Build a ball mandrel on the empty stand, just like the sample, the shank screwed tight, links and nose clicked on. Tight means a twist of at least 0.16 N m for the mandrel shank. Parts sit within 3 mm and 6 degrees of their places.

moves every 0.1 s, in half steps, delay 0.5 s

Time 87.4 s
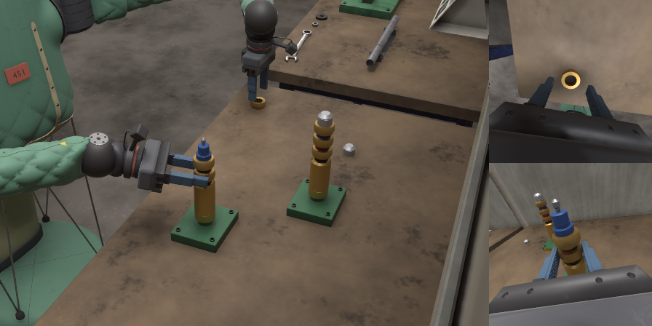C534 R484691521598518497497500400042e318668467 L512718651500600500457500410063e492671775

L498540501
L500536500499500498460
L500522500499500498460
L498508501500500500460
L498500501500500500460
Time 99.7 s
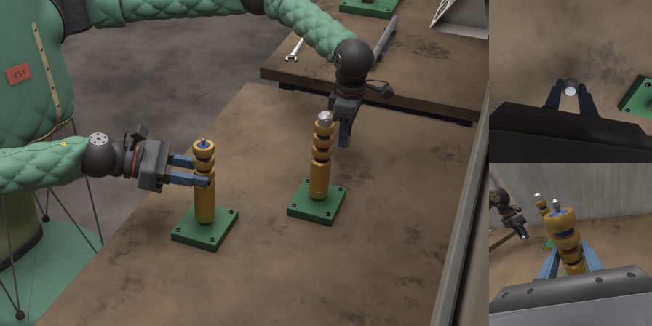C534 R484691521598518498497500400042e317667467 L558712587500600500467500406030e510663703

L425436439
L421432436
L424436437e479470429
L425438439e476468429
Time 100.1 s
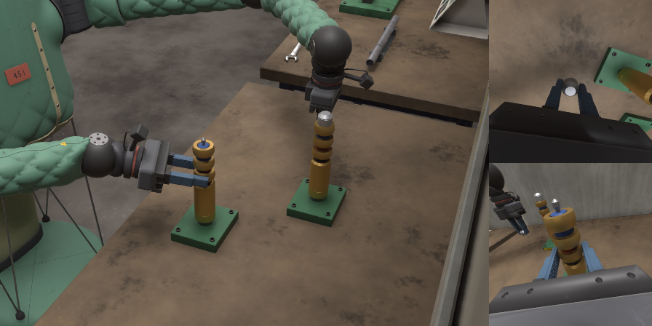C534 R484691521598518498497500400042e317667467 L543699574500600500467500406030e508655694

L422432438e473466423
L422434438e472472424
L424438437e468472426
L420440435e464474419
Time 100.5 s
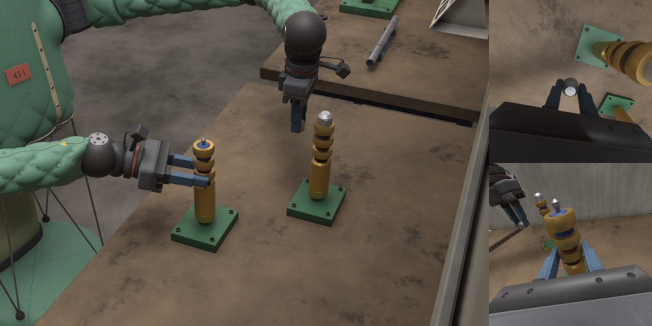C534 R484691521598518498498500400042e317667467 L527686560500600500467500406030e505649682

L417446434e461476418
L415456433e460482419
L416472432e459490418
L416486432e458496416
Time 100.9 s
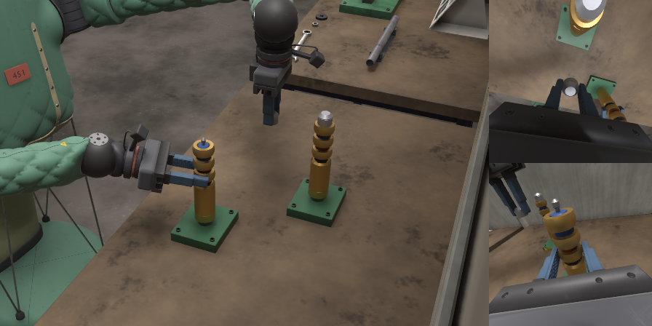C534 R484691521598518498497500400042e318667467 L512674547500600500466500406030e499641669

L433494446e464500431
L452496463
L477496483
hold
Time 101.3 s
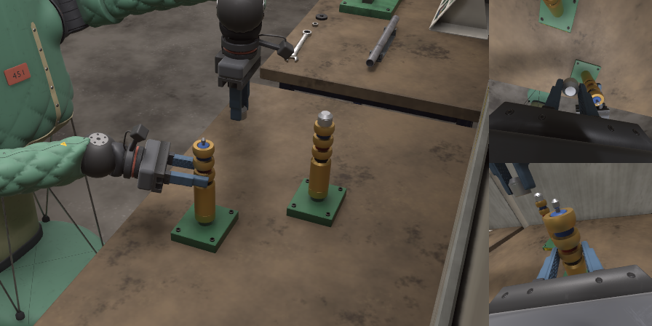C534 R484691521598518498497500400042e318667467 L495664532500600500467500406030e492635654

hold
hold
L497512504
L497526504
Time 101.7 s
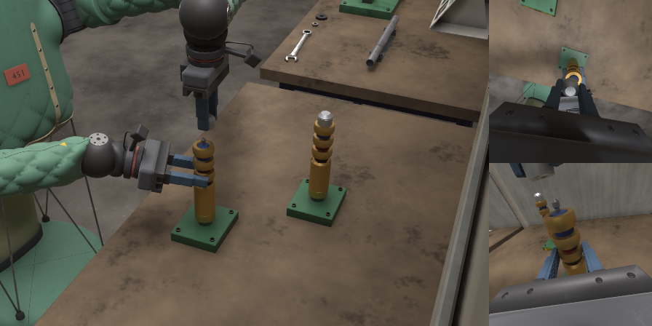C534 R484691521598518498498500400042e318667467 L482663521500600500467501406030e487634645

L499532503
L499526503
L499520503
L499518503e500514491
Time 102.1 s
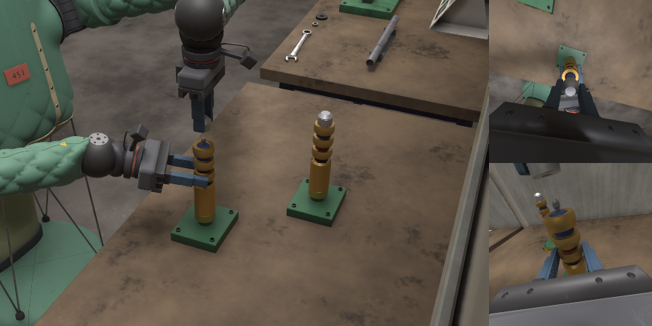C534 R484691521598518498497500400042e318667467 L482663521500600500467500406030e487634645

L499512503
L499508503
L499506503
L499510503
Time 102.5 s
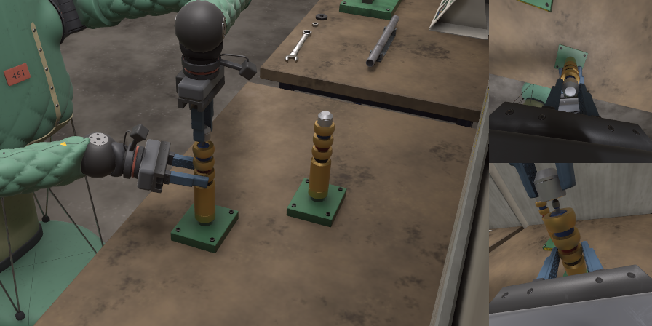C534 R484691521598518498498500400042e318667467 L482670521500600500466500406030e489638646

L499516503
L498518501
hold
L499518503
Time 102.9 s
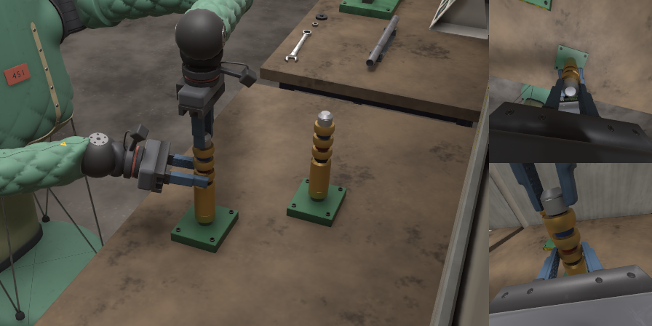C534 R484691521598518498497500400042e318667467 L482672521500600500467500406030e489638646

hold
hold
L499510503
L499506503
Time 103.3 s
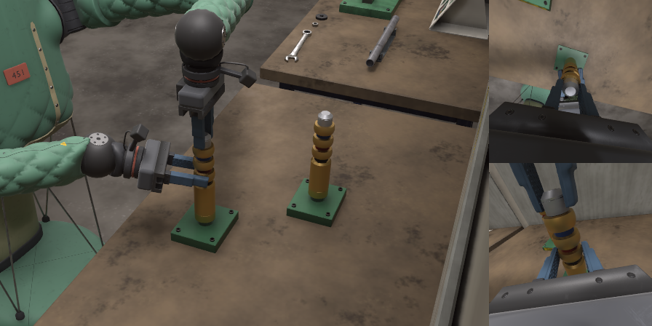C534 R484691521598518498497500400042e318667467 L482673521500600500467500406030e489639646

L497500504
L497496504
L497492504
L497490504
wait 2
